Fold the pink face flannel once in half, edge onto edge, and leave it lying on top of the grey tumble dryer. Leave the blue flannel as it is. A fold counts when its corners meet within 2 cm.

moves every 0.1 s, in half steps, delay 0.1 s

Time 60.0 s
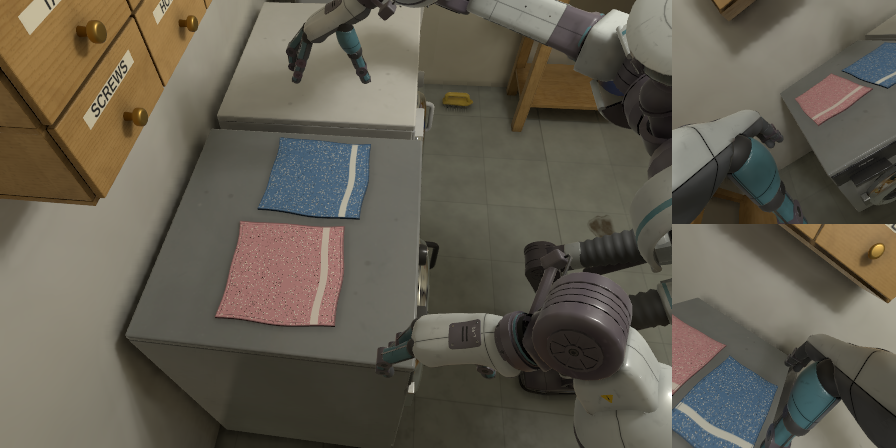C554 R491650453500600500401500512119t521486652i530630654m506630655e569650538 L530671309500600501599500487119t521513652i530370654m506370654e623681239

hold
R498504486t500503501i500497501m500496500e497492495 L489502508t500497501i500503501m500504500
R495512465t500507501i500493501m500493500e493478491 L470504522t500493501i500507501m500507500
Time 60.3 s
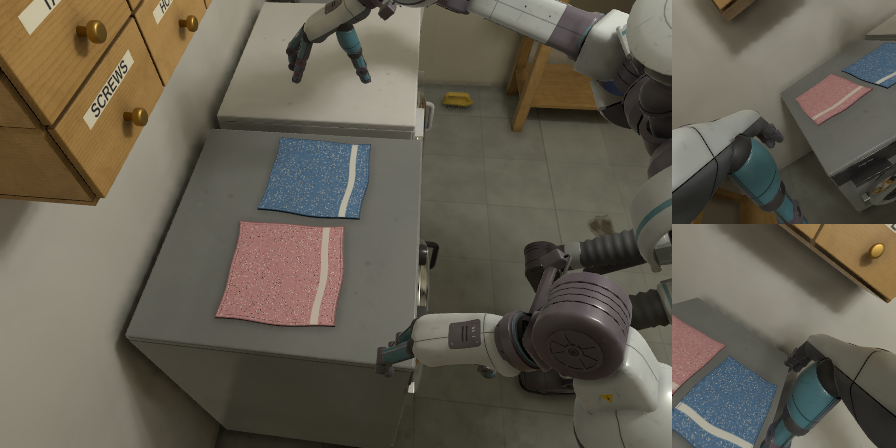C554 R491650452500600500401500512119t521487652i530629654m506629654e568649538 L530671310500600501599500487119t521513652i530371654m506371654e623679238

R492520448t500510501i500490501m500490500e485480481 L454508535t500490501i500510501m500510500
R491524440498500500500t500510500i500490500m500490500e476490470 L447510542t500490500i500510500m500510500
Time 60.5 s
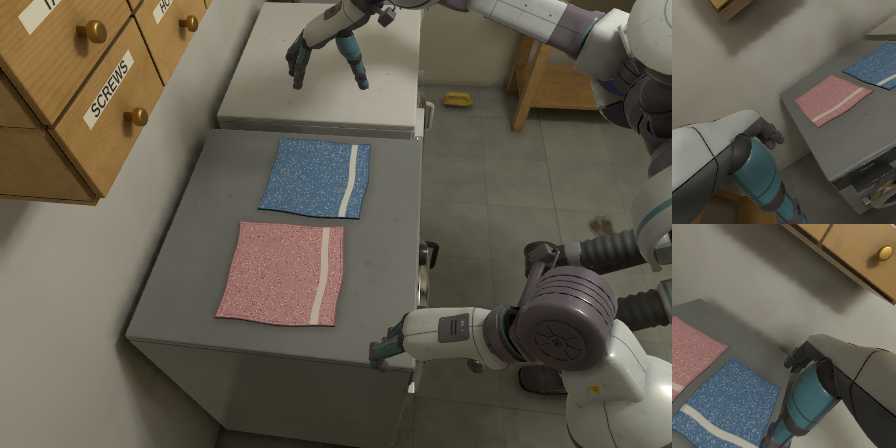C554 R490652447500600500401500512108t521494653i530621655m506623654e567647536 L525672313501600500599499487108t522506653i530379655m506377654e622670237

R490526436t500510500i500491500m500489500e471506465 L443510544502498500500t500490500i500509500m500511500
R490526434498498502500t500510500i500490500m500489500 L441510543504498503500t500490500i500510500m500511500
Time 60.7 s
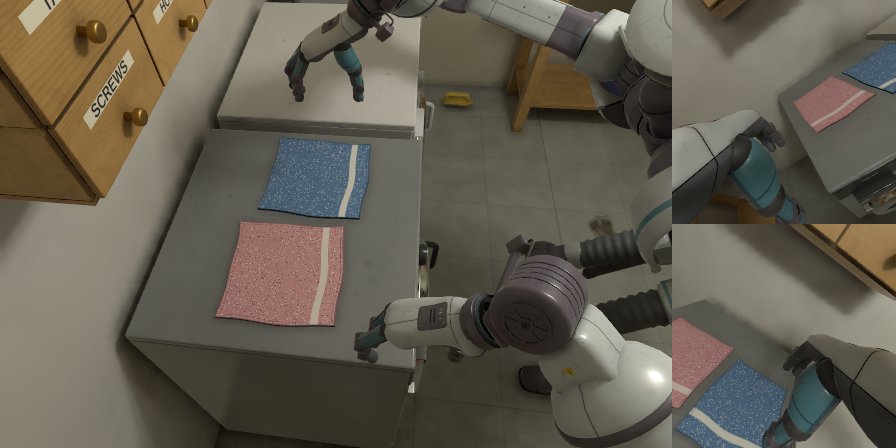C554 R489654440500600499401500512095t522500653i530615655m506616654e564647532 L519673318502600500599498487095t522500653i530385655m506384654e621654236

R490532434t500511500i500490500m500489500 L440512545t500489500i500510500m500511500e481350519
R488532431t500511500i500490500m500490500 L436512549t500489500i500510500m500510500e467356531
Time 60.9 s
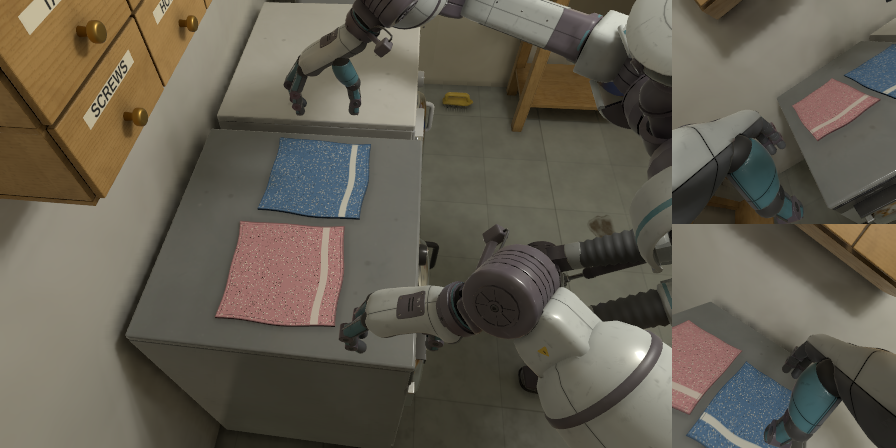C554 R488657433500600499401500512081t521507653i530608655m506609654e560648528 L513674323501600501599499488082t522493653i530392655m506391654e619636238

R485540425498498500500t500504500i500499500m500499500 L429516554504498503500t500496500i500501500m500501500e448366545
R480548418t500512500i500494500m500496500 L422522559t500488500i500506500m500504500e430382558
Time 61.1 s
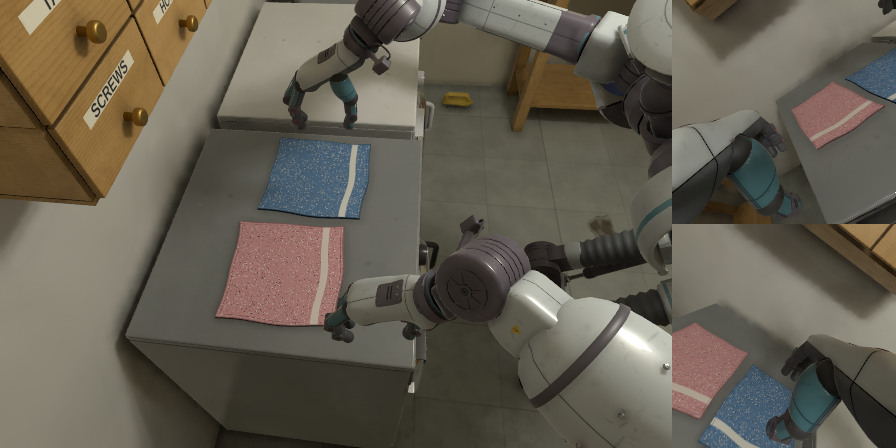C554 R487661425500600499401500511072t521512653i530604655m506605655e557649522 L506676328501600501599499488072t522488653i530396655m506396654e614621243

R478552418496500499500t500501500i500498500 L415524562t500499500i500502500
R476556419t500501500i500497500 L415528564504500503500t500499500i500503500
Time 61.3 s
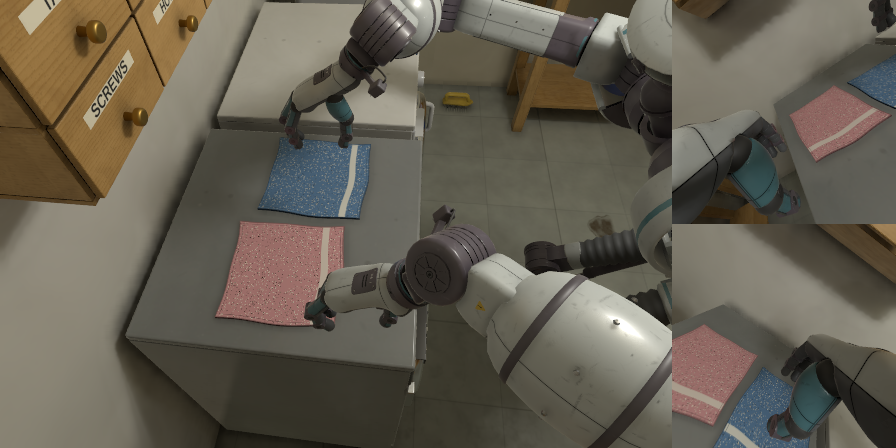C554 R485667417500600498401501511065t522517653i530602655m506603655e553651516 L498678334502600502599499489065t522483653i530398655m506397655e605609250

R474560423498498502500t500507499i500495499m500496499 L417528562t500493499i500505499m500504499
R473566429498498502500t500499500i500499500m500499500 L418532558504498503500t500501500i500501500m500501500
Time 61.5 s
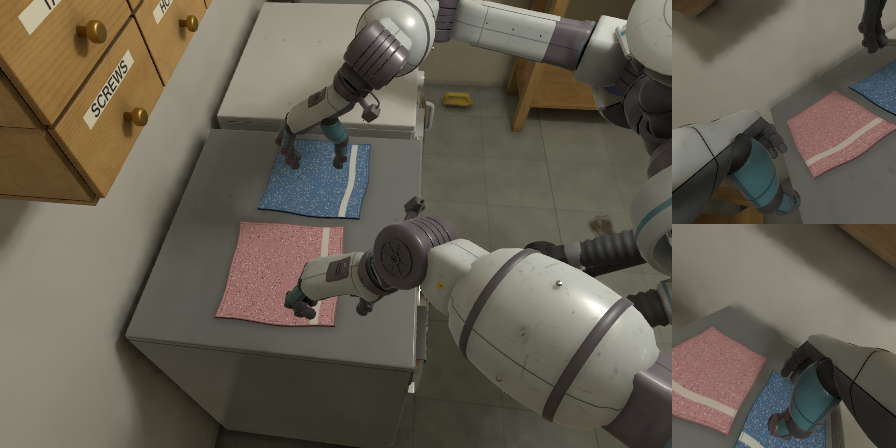C554 R482673408500600497401501511063t521517653i530600655m506601654e550654510 L489681341502600502599499489063t522483653i530400655m506399654e596602258

R469572440i500501500 L419538554504498503500i500499500
R465576452498500502500 L421544550e418494556
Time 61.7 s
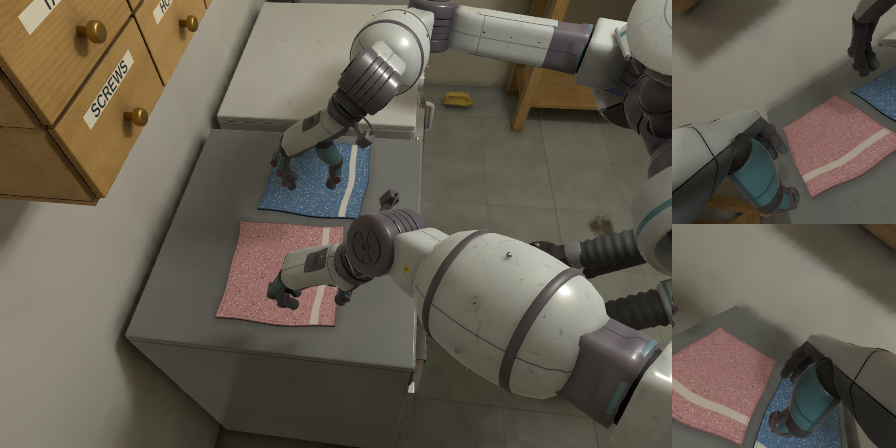C554 R479680402500600497401501510064t521516653i530600655m506601654e547657504 L481685346502600503599499490064t521483653i530400655m506399654e587598265

R467572466498498502500 L433546540504500503500m500499500e429518539
R471562479 L447544528
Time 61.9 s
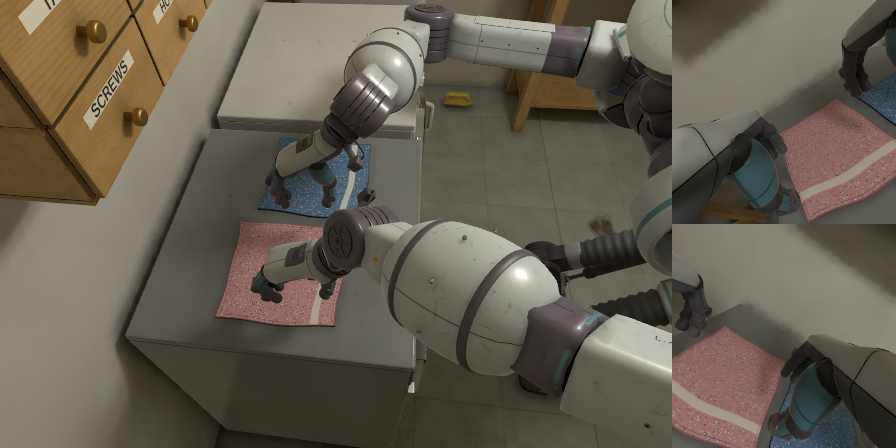C554 R475688398500600496400501510066t521515653i530601655m506601654e546661501 L473690351502600503599499490066t521485653i530399655m506399654e579599270

R477548490 L463538516504498503500
R484532498498500502500 L476528508
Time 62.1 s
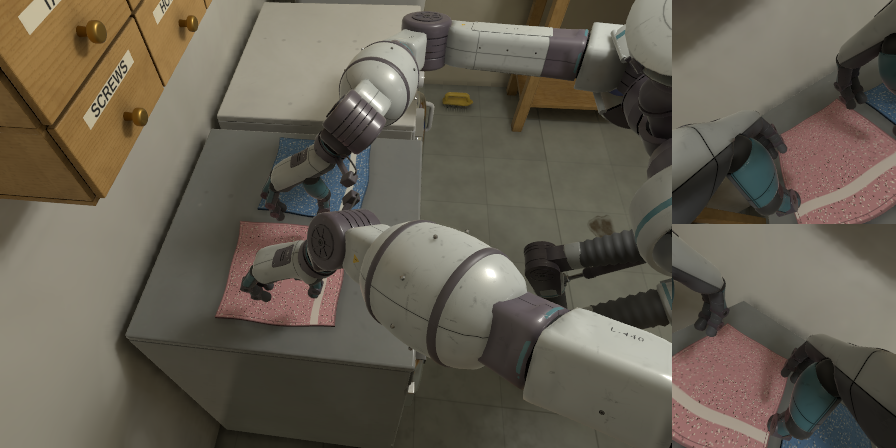C554 R472694396500600496400501510066t521515653i530601655m506601654e546664500 L469694352501600504600499490066t521485653i530399655m506399654e574601273

R491516503 L489516504
R498506502
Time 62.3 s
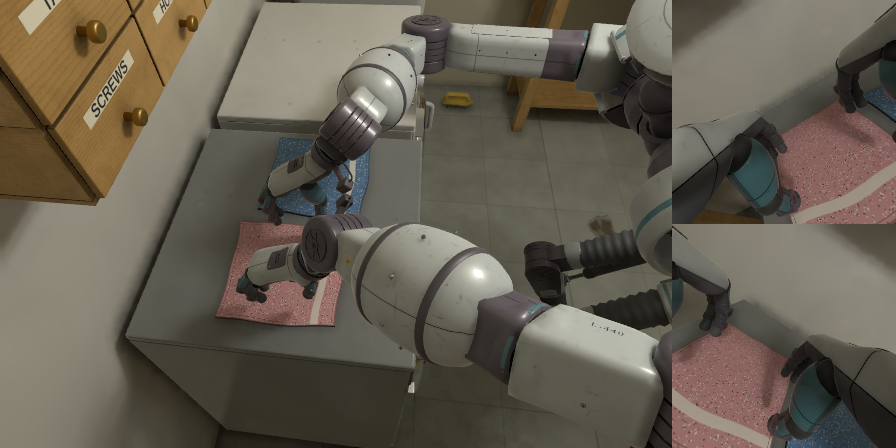C554 R471696396500600495400500510066t521515653i530601655m506601654e546665500 L468696353501600505600499491066t521485653i530399655m506399654e573602274

hold
hold
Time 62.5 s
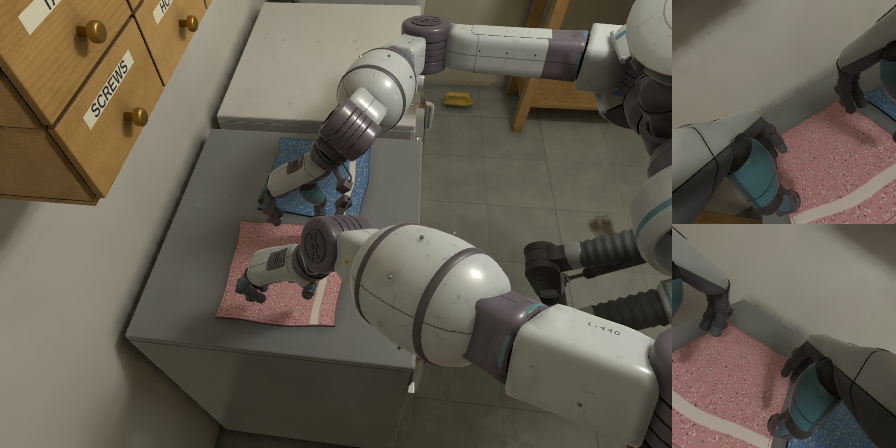C554 R471696396500600495400500510066t521515653i530601655m506601654e546665500 L467696353501600505600500491066t521485653i530399655m506399654e573602274

R493520495 L492522497
R483542491 L483544495
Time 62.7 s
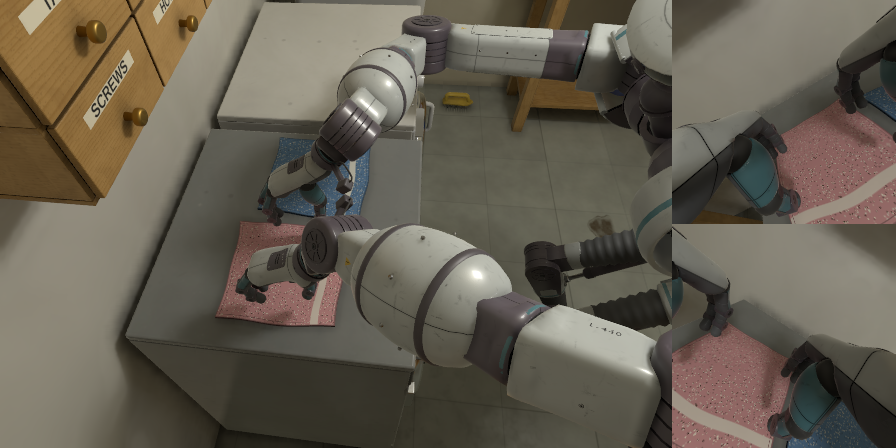C554 R471697396499600495400500510066t521515653i530601655m506601654e546666500 L467697353500600505600500491066t521485653i530399655m506399654e572602274

R477554490 L477556494
R475550492 L476552496
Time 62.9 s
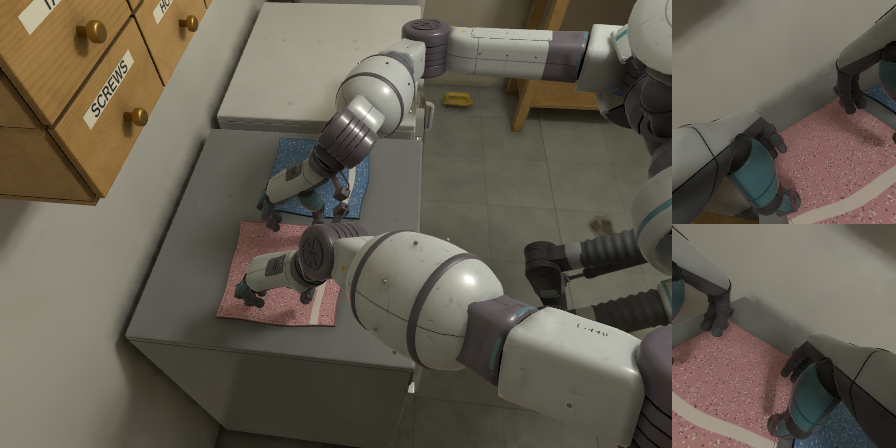C554 R468703395500600495400500510066t521515653i530601655m506601654e546668498 L465703352501600505600500491066t521485653i530399655m506399654e570604275

R482538497e501526492 L482540499
R488526500 L488528500
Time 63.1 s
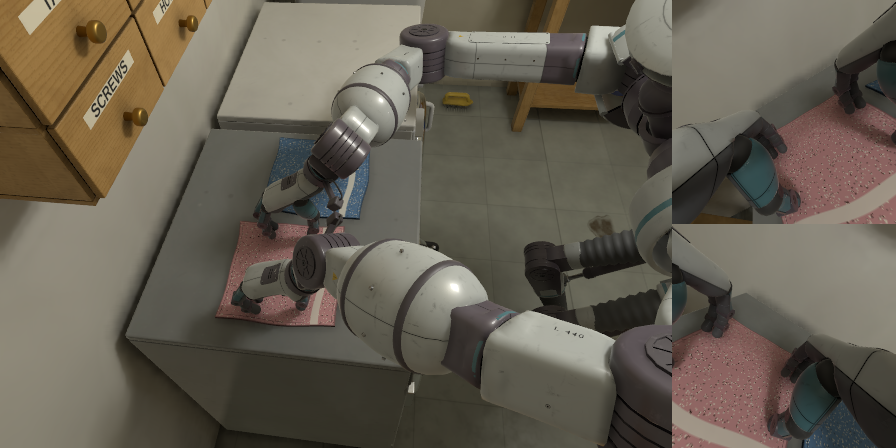C554 R466707394500600495400501509066t521515653i530601655m506601654e546671497 L462708352501600505600500491066t521485653i530399655m506399654e567606277

R494514501 L494514501
hold
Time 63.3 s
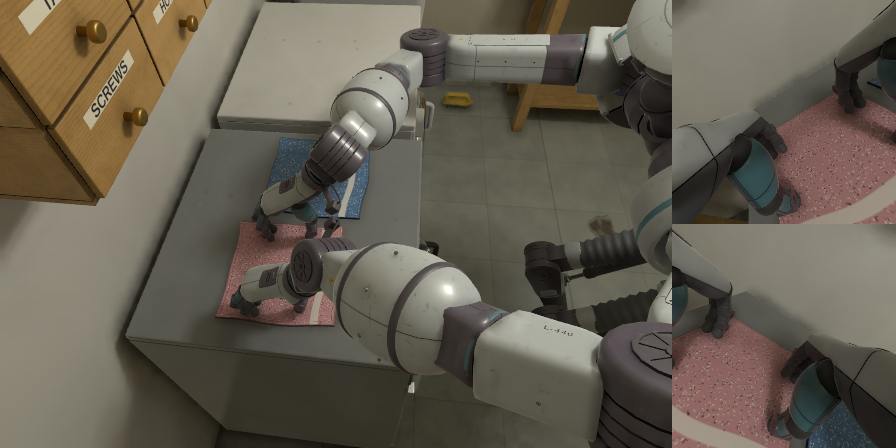C554 R466708394499600495400500509065t521514653i530601655m506600654e546672497 L462709352501600505600500491067t521486653i530399655m506399654e566606277

Rm500502501
Rm500503501 Lt500499500
Rt500502500i500498500m500500501 L498506500t500497500i500502500m500501501
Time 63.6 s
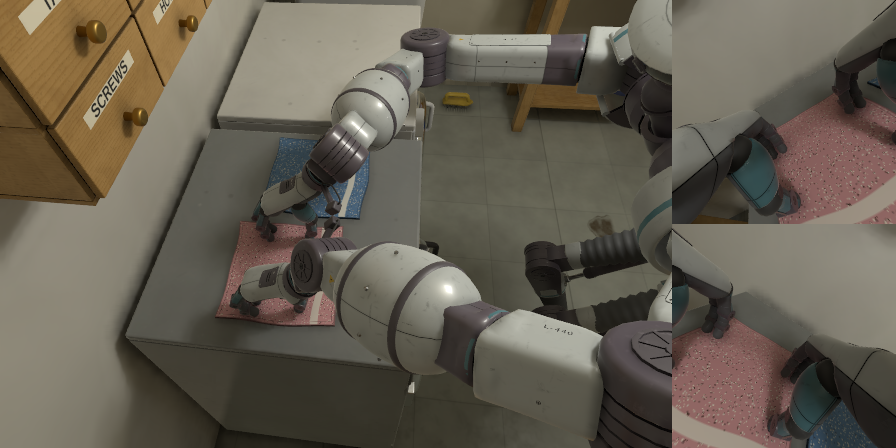C554 R466708394499600495400499509065t521514653i530600655m506599654e546672497 L462709352500600505600500491066t521486653i530399655m506400654e566606277

Rt500503500 L498508500
Rt501509500i500495500m500498500 L498510500t501491500i500505500m500502500
Rt501514498i500492499m500496499 Lt501486499i500508499m500504499
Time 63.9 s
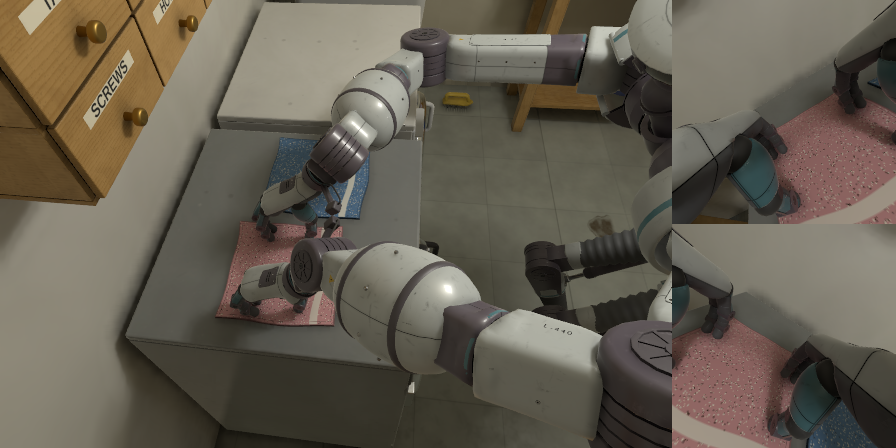C554 R466708395499600495400499509062t521517653i530599655m506599654e546672497 L462709352500600505600500491063t521484653i530401655m506400654e566607277

Rt501515498i500491499m500494499 Lt501484498i500509499m500505499
Rt500512499i500491499m500493500 Lt501486498i500508499m500506499
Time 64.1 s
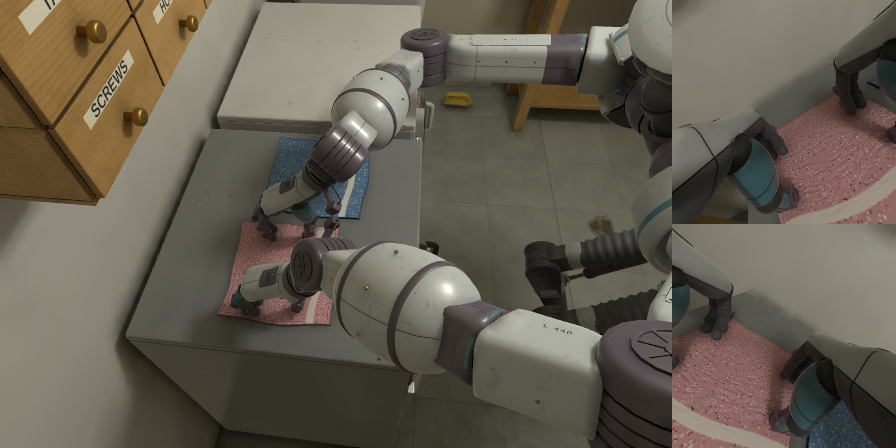C554 R466708395499600495400499509047t522526652i530593654m506596653e546672497 L462709352500600505600500491050t521475653i530407654m506404653e566607277

Rt500509499i500492499m500494500 Lt501489499i500507499m500506500
Rt500507499i500493499m500494500 Lt501492499i500507499m500506500
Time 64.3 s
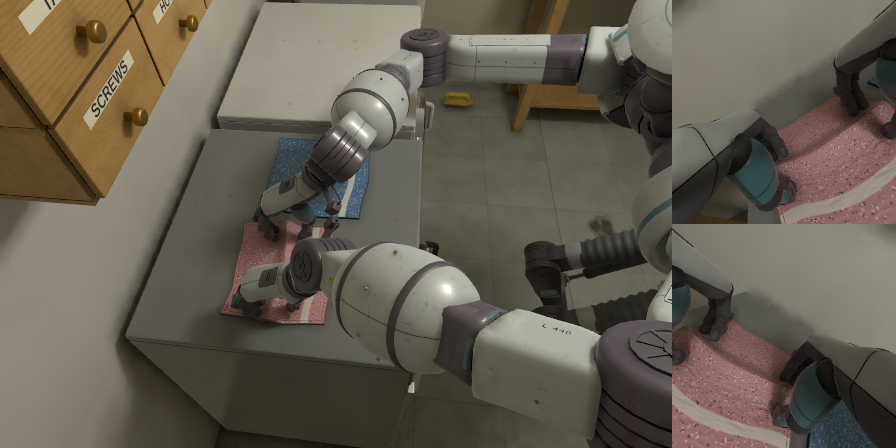C554 R465708395499600495400499509037t522532652i530588654m506591653e546672497 L462709352500600505600500491039t522468652i530411654m506407653e566607277

Rt500507499i500494499m500494500 Lt500494499i500506499m500505500
Ri500495499m500495500 Lt500494499i500506500m500505500
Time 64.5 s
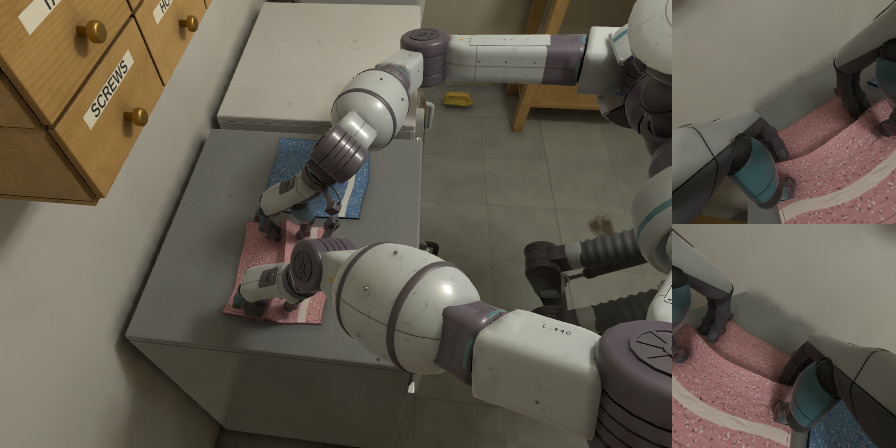C554 R465708394499600495400499509029t522536651i529584653m506587653e546672497 L462709352500600505600500491031t522465651i530415653m506411653e566607277

Rt500505500i500495500m500496501 Lt500495500i500505500m500504500
Rt500505499i500495500m500496500 Lt500495500i500504500m500504501
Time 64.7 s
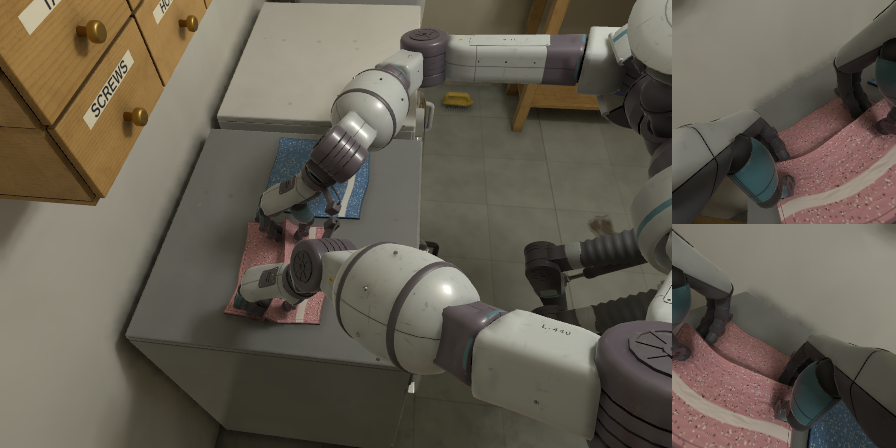C554 R465708395499600495400500509024t522539651i529582653m506584653e546672497 L462709352500600505600500491025t522462651i530418653m506414653e566607277

Ri500496500 Lt500495499i500504499m500504500
Rt500504499i500496499m500496500 Lt500495499i500505499m500504500
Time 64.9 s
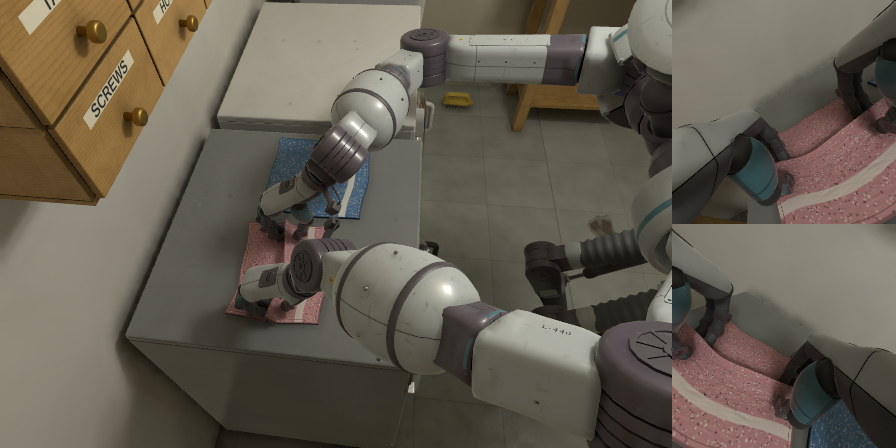C554 R465708395499600495400500509018t522542650i529579653m506582653e546672497 L462709352500600505600500491021t522459651i530420653m506417653e566607277

Rt500503500i500496500 Lm500503500
Rt500503500 Lt500497500i500503500m500503500
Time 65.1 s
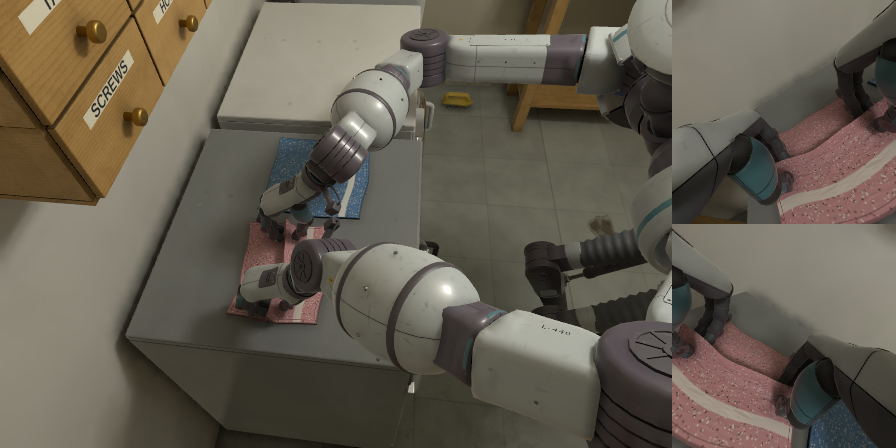C554 R465708395499600495400500509014t522544650i529577652m506580652e546672497 L461709352500600505600500491015t522457650i530423652m506419653e566607277

Rt500503500i500497500m500498501 Lt500497500i500503500
Rt500504499i500497499m500497500 Lt500497500i500503500m500502501
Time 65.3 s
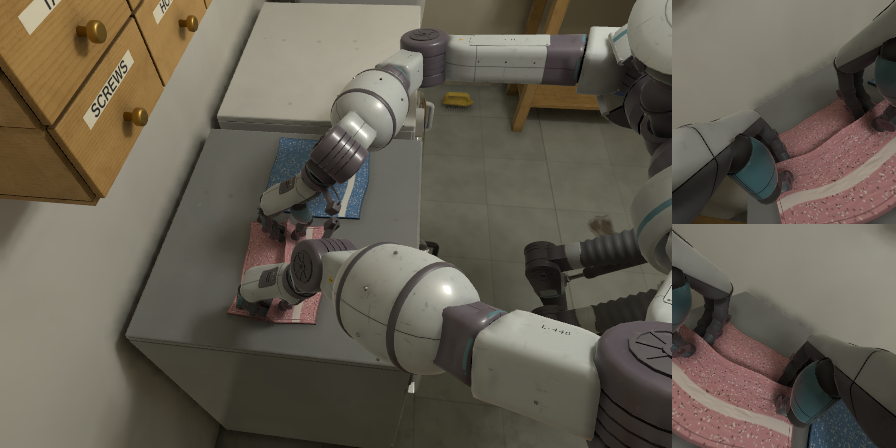C554 R465708395499600495400500509011t523545650i529575653m506579653e546672497 L462709352500600505600500491013t523455650i530424653m506421652e566607277

Ri500496499m500497500 Lt500497500i500503500m500503501
Rt500503500 Lt500497499i500503499m500503500
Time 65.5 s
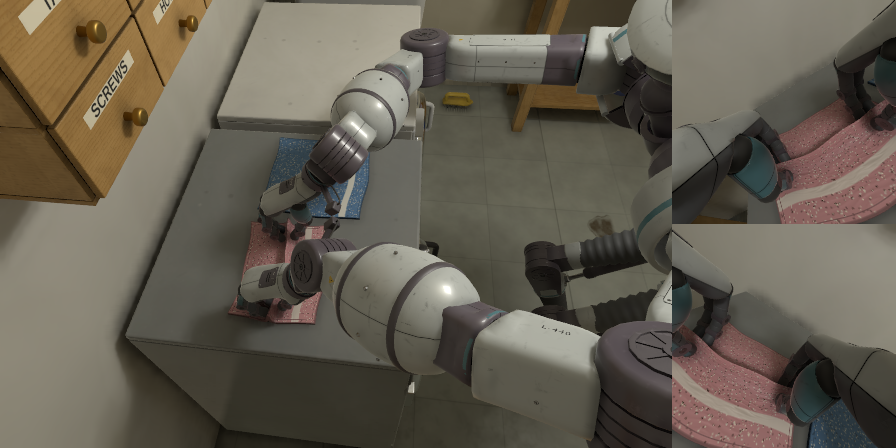C554 R465708395499600495400500509008t523547650i529574652m506577653e546672497 L462709352500600505600500491010t523454650i530425653m506422653e566607277

Rm500498500 Lt500496499i500504499m500503500
Rt500503500i500497500 Lt500496499
Rm500498500 Li500503500m500502500
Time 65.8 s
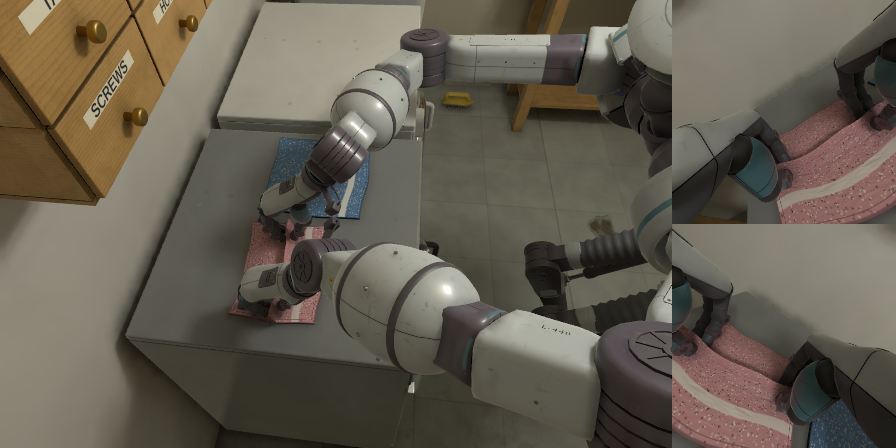C554 R465708395499600495400500509006t523548650i529573653m506576652e546672497 L461709352500600505600500491007t523452650i530427652m506424653e566607277

R500500500t500504499i500496499m500497500 L500502498t500497500i500503500m500502500
R500494500i500496499 L500494498t500496499
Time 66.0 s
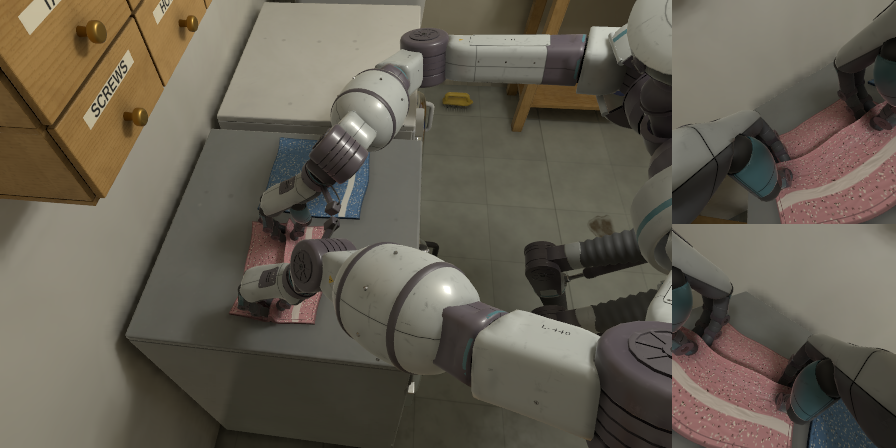C554 R465708395499600495400500509005t523548651i529572653m506575653e546672497 L461709352500600505600500491006t523452650i530428653m506425653e566607277

R500480500500500500500t500505499m500497500 L500480498i500504499m500502500
R498464502i500495499 L500464500t500495499i500505499m500503500
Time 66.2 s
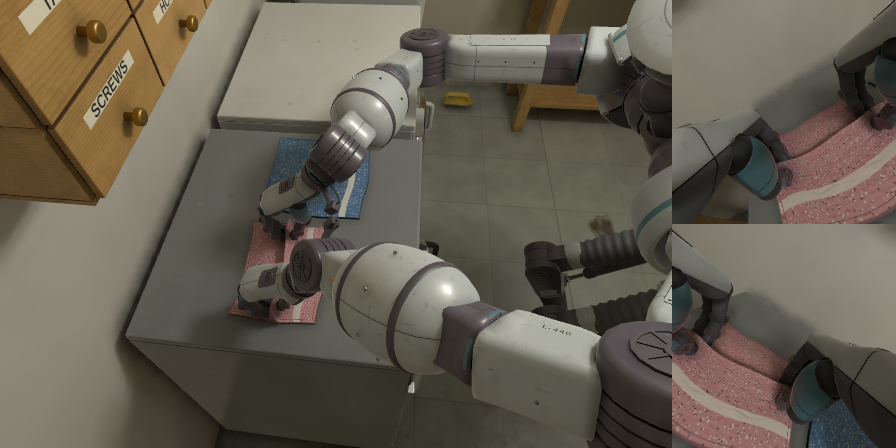C554 R465707394499600495400500509004t523548651i530572653m506573653e546671497 L461708352501600505600500491005t523452650i530428653m506426653e567606277

R498446502500500502500 L498446502500500502500
R494434501499500506500t500506499i500494499m500498500 L494434501501500506500
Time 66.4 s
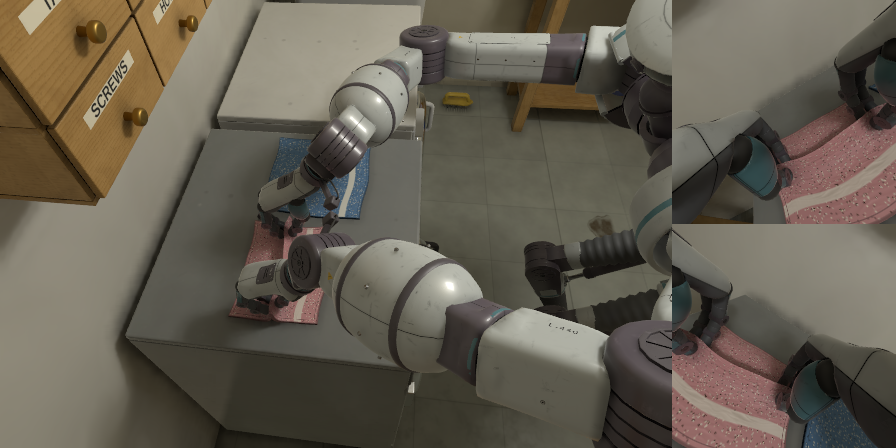C554 R465702395499600495400499509004t523548651i530572653m506573653e545668497 L461703352500600505600501491004t523452651i530428653m506427653e568604277

R488428500501500508500t500506498 L488428500501500508500t500494498i500506498m500502499
R482430501503500509500t500507498i500494498m500497499 L482430501501500508500
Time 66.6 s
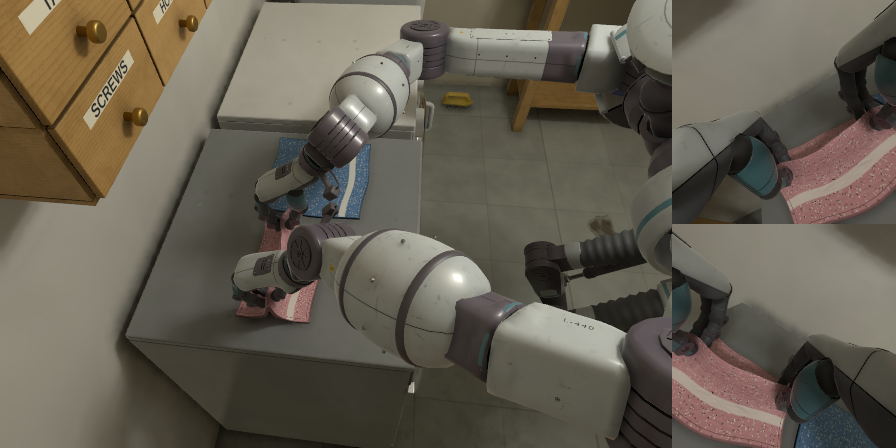C554 R464694395496600495401496509003t523548651i530572654m506572653e545664496 L460695352497600505600504491003t523452651i530428653m506428653e570602276

R475436502502500510500i500493498m500497499 L475436504500500510500m500502500
R471446504500500512500 L471446504500500512500
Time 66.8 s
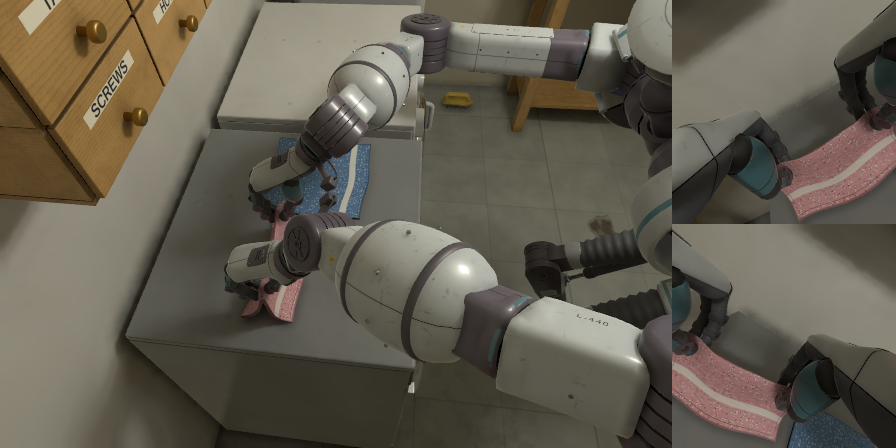C554 R461687395492600496401493509003t523548651i530572654m506571653e544660496 L457688353493600506599507491003t523451651i530428653m506429653e571600277

R471460502500500510500 L471460504500500510500
R475474502501500508500t500508498 L475474502501500508500t500494498
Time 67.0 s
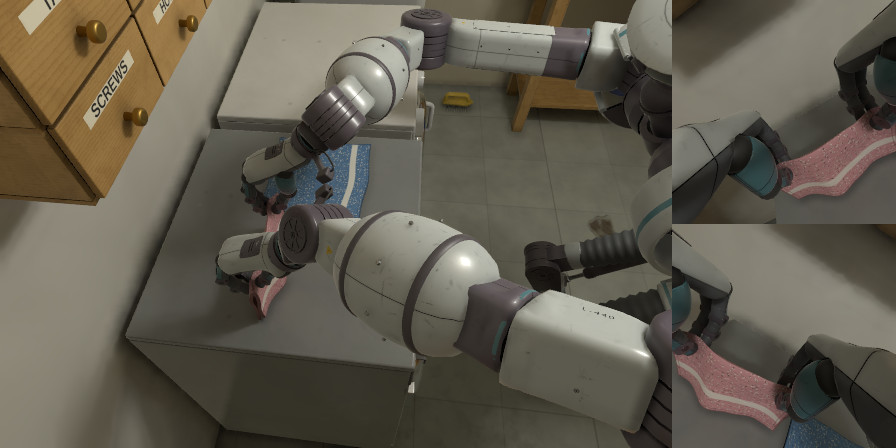C554 R458682395489599496401489509003t523548651i530571654m506571653e544657495 L454683353489599506599511491003t523451651i530428653m506429653e571599277

R484486501501500506500m500498500 L484486501501500506500
L492494501
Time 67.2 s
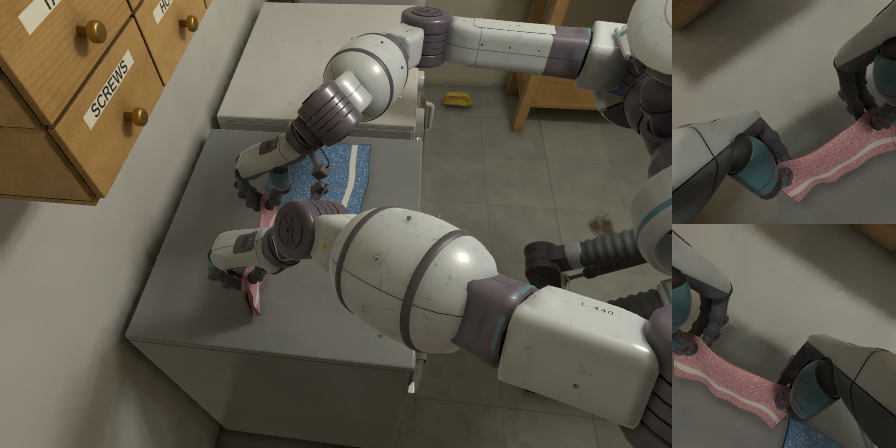C554 R456681396486599497401487509003t523548652i530572654m506571653e544656495 L452682353487599506599513491002t523451651i530428653m506429653e571599278

R498498500t500508497i500492497m500497499
Rm500496499
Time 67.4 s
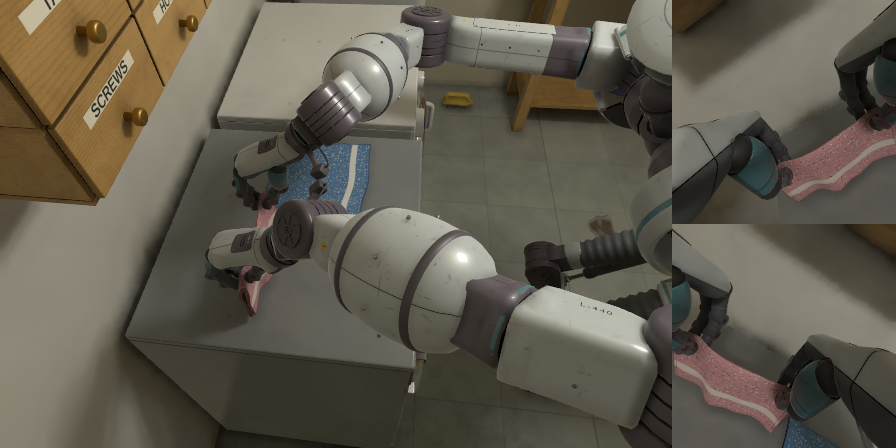C554 R455680396486599497401486509002t523549652i530572654m506571654e544656495 L451681353487599506599514491002t523451651i530428653m506429653e571599278

hold
hold
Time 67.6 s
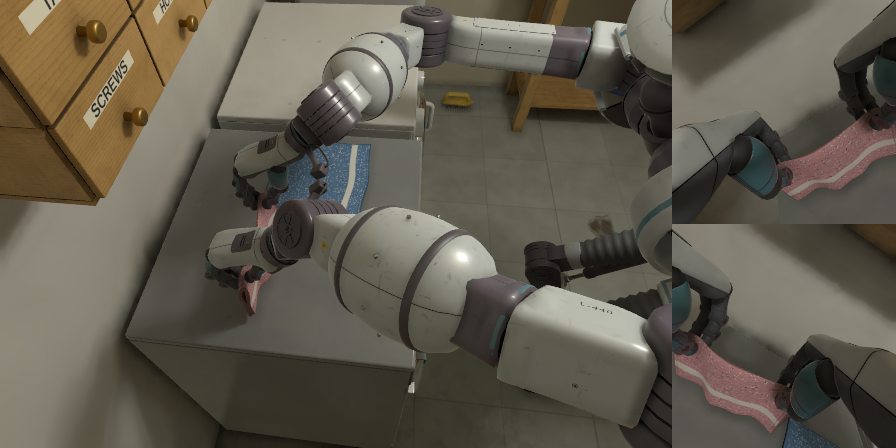C554 R455680396486599497401486509002t523548651i530571654m506570654e544656495 L452681353487599506599514491002t523451651i530428653m506429653e571599278

hold
hold
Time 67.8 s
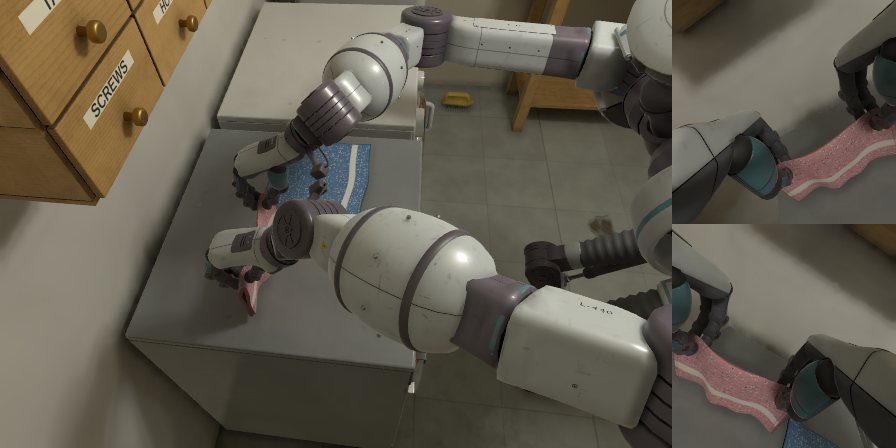C554 R455680395486599497401486509002t523548651i530571654m506570654e544656495 L452681353487599506599514491002t523451651i530428653m506429653e571599278

hold
hold
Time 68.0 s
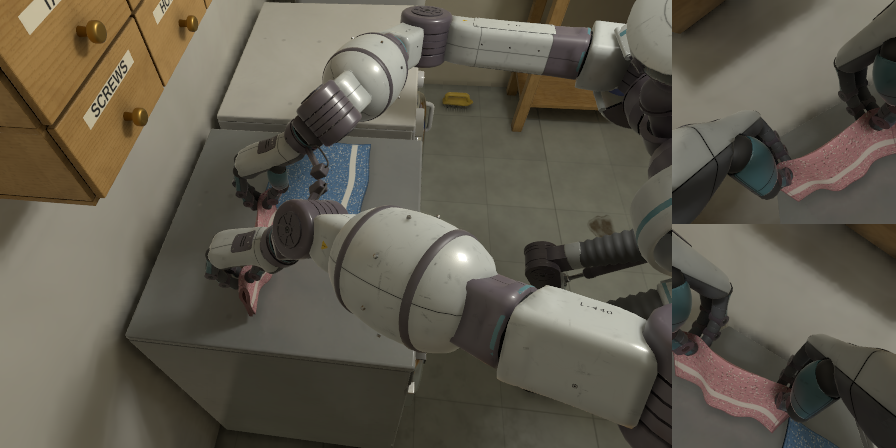C554 R455680396486599497401486509002t523548651i530571654m506570654e544656495 L452681353487599506599514491002t523451651i530428653m506429653e571599278

hold
hold
